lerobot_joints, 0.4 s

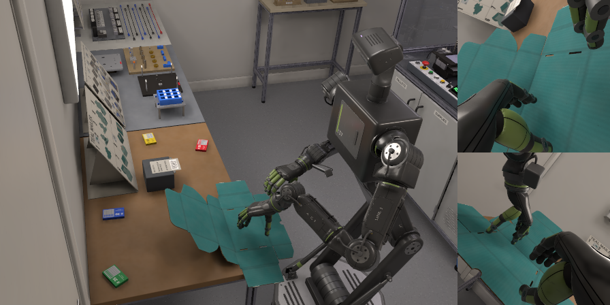R joints -36 13 -29 137 -26 -30 19, 307 -57 75, 53 18 -83, 78 28 56, 44, tips 15 20 124, 21 78 126, 4 79 125, -12 81 122, -27 82 109. L joints 36 33 -62 117 24 -72 23, 424 60 43, 12 13 -98, -74 68 0, 72, tips 15 -6 127, 21 -89 128, 4 -97 125, -12 -97 122, -28 -98 105. Torso joints 472. Base. Camera 898 1187 1278, -24 -76 -60, -96 27 4
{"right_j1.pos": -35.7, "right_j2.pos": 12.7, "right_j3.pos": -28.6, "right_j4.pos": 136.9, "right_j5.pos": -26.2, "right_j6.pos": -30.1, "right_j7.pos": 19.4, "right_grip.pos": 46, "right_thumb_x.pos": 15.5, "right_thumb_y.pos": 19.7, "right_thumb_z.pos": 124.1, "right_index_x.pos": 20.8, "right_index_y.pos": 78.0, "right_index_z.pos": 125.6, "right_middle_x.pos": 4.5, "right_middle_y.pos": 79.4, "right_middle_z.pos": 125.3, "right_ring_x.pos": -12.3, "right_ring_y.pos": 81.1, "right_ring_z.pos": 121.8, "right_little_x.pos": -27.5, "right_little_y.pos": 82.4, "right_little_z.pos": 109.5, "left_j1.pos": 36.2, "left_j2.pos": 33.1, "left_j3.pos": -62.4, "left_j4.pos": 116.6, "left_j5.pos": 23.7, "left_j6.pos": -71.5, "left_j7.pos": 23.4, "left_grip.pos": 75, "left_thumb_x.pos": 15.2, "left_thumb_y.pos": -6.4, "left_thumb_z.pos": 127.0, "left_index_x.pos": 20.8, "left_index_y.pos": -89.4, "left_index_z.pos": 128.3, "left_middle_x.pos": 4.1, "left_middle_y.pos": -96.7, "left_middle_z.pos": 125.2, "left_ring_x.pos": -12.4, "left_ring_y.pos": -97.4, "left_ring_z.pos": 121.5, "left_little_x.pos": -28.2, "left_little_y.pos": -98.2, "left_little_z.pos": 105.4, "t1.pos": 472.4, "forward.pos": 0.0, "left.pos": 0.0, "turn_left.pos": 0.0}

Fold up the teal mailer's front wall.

{"right_j1.pos": -33.2, "right_j2.pos": 18.4, "right_j3.pos": -34.8, "right_j4.pos": 135.9, "right_j5.pos": -40.8, "right_j6.pos": -32.3, "right_j7.pos": 36.2, "right_grip.pos": 53, "right_thumb_x.pos": 15.3, "right_thumb_y.pos": 13.9, "right_thumb_z.pos": 124.1, "right_index_x.pos": 20.9, "right_index_y.pos": 80.2, "right_index_z.pos": 125.2, "right_middle_x.pos": 4.4, "right_middle_y.pos": 79.4, "right_middle_z.pos": 125.4, "right_ring_x.pos": -12.3, "right_ring_y.pos": 81.3, "right_ring_z.pos": 121.8, "right_little_x.pos": -27.5, "right_little_y.pos": 83.0, "right_little_z.pos": 109.5, "left_j1.pos": 36.6, "left_j2.pos": 33.8, "left_j3.pos": -62.4, "left_j4.pos": 116.5, "left_j5.pos": 25.3, "left_j6.pos": -70.2, "left_j7.pos": 21.6, "left_grip.pos": 87, "left_thumb_x.pos": 15.2, "left_thumb_y.pos": 2.9, "left_thumb_z.pos": 124.6, "left_index_x.pos": 21.0, "left_index_y.pos": -99.0, "left_index_z.pos": 125.4, "left_middle_x.pos": 4.1, "left_middle_y.pos": -95.6, "left_middle_z.pos": 125.2, "left_ring_x.pos": -12.4, "left_ring_y.pos": -97.0, "left_ring_z.pos": 121.6, "left_little_x.pos": -27.7, "left_little_y.pos": -98.0, "left_little_z.pos": 105.8, "t1.pos": 472.0, "forward.pos": 0.0, "left.pos": 0.1, "turn_left.pos": 0.0}
